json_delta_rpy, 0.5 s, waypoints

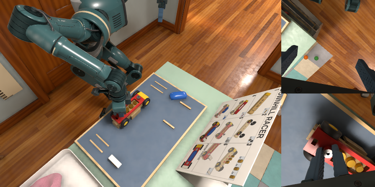R 260 -507 93, 0 0 -100, -30 95 0, 16. L 352 -15 272, 0 0 -100, 0 100 0, 110. Base. Camera 420 -870 758, -12 58 -81, 98 20 0

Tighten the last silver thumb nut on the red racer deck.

{"right": {"position": {"x": 0.0, "y": 0.0, "z": 0.2}, "rotation": {"roll": 0.0, "pitch": 0.0, "yaw": -0.2}, "grip": 0.28}, "left": {"position": {"x": 0.0, "y": 0.0, "z": -0.2}}, "base": {"forward": -0.1, "left": -0.1, "turn_left": 0.0}}
